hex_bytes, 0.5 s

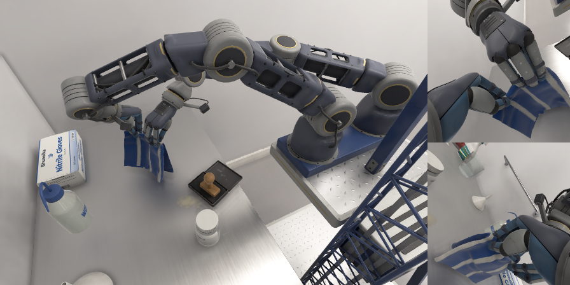R -177 485 481, -32 93 -20, -48 -34 -81, 0, tips 12 31 105, 18 43 106, 3 44 106, -10 39 102. L -241 482 521, 0 100 0, -36 0 -93, 0, tips 14 -31 104, 16 -44 106, 3 -41 105, -11 -38 103. Camera 646, -2 71 70, 100 2 0

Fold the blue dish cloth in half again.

7FA8127EF800800800FFF80080080080080080080080080080080080080180C7E7800800800FFF800800800800800800800800800800800800
